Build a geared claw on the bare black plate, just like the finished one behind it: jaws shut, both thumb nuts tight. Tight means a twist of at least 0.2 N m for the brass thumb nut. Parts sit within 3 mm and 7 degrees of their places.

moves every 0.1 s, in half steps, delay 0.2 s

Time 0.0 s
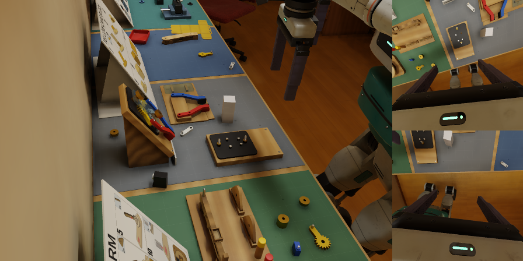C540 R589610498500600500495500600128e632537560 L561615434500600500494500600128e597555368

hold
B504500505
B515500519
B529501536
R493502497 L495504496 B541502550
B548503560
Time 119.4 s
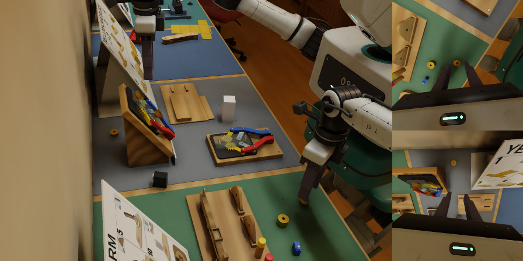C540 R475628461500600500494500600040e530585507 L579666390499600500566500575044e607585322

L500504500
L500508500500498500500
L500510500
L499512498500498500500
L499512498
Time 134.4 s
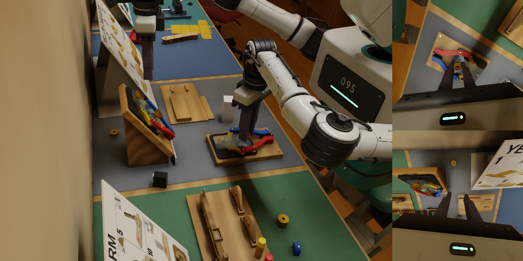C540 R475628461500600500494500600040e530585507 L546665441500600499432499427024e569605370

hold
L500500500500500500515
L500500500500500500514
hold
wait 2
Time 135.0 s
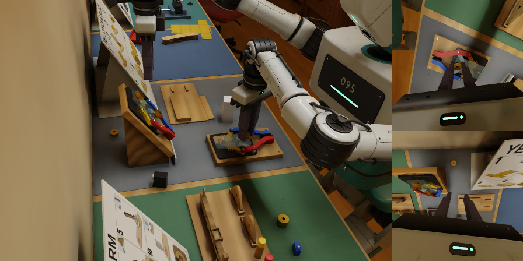C540 R475628461500600500494500600040e530585507 L546665441500600499427499431024e569606370

hold
hold
L500500500500488500500
L500500500500446500500
L499500498500404500500
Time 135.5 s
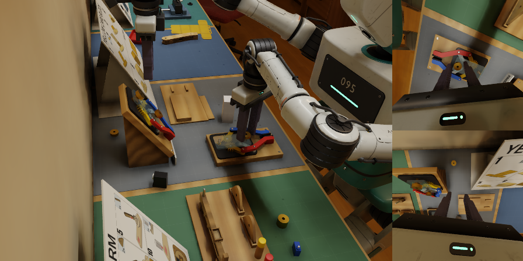C540 R475628461500600500494500600040e530585507 L546665441500600499427500431038e569606370

L501500497500384500500
L502500499500380500500
L501500502500382500500
L501500502500382500500
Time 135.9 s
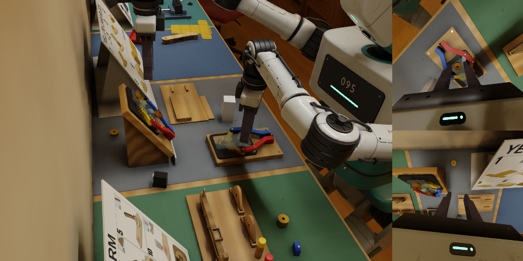C540 R475628461500600500494500600040e530585507 L546665441500600500480500402038e569606370

L500500500499382498500
L499500498499382498500
L500500500500382500500
L500500500498382501500
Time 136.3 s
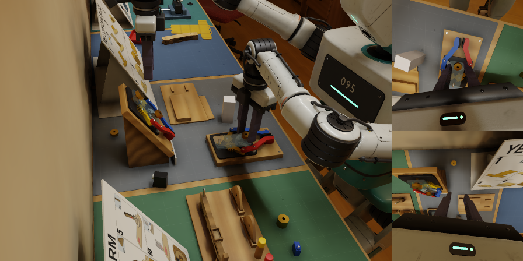C540 R475628461500600500494500600040e530585507 L546665441501600500564499423038e569605370

L502500499499382498500
L500500500500382500500
L500500500500380500500
L500500500500392500500
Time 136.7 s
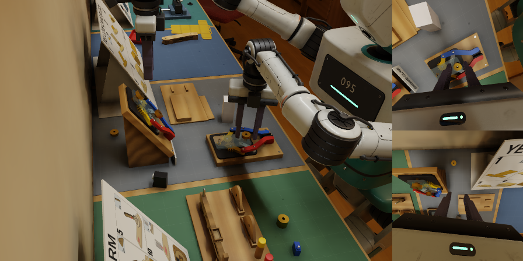C540 R475628461500600500494500600040e530585507 L547665441501600500600499502038e569604370

L500500500500436500500
hold
hold
hold
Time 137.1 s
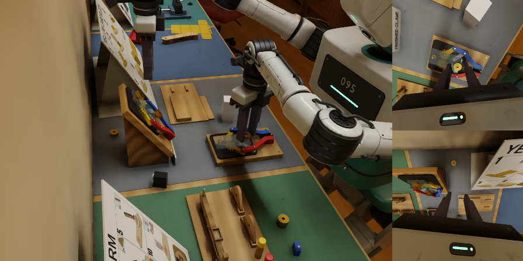C540 R475628461500600500494500600040e530585507 L546665441500600501573499568038e570603369

hold
L500500500500500500496
hold
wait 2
L500500500500500500496
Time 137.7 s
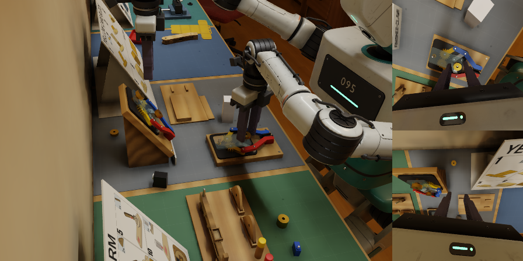C540 R475628461500600500494500600040e530585507 L546665441500600501573499569038e570603369

hold
L500500500500500500496
hold
L500500500500500500496
